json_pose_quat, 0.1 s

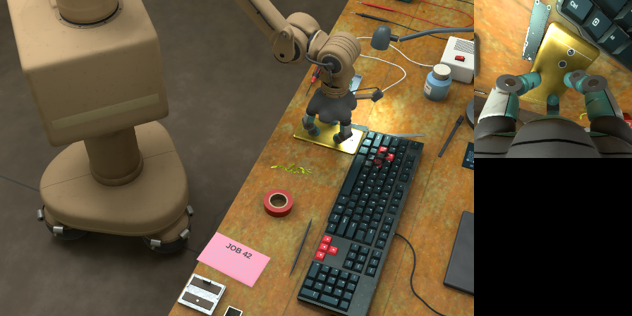R 463 -529 31, 0 0 -100, -71 -71 0, 40, tips 0 -31 120, 26 15 120, -26 15 120. Camera -65 -1401 1080, 21 62 -75, 94 -35 -2
{"arm": {"position": [0.463, -0.529, 0.031], "rotation": [0.002, -0.924, 0.383, 0.000], "gripper": 0.040, "thumb": [0.000, -0.031, 0.120], "index": [0.026, 0.015, 0.120], "middle": [-0.026, 0.015, 0.120]}}

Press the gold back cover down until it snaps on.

{"arm": {"position": [0.463, -0.529, 0.030], "thumb": [0.000, -0.031, 0.119]}}
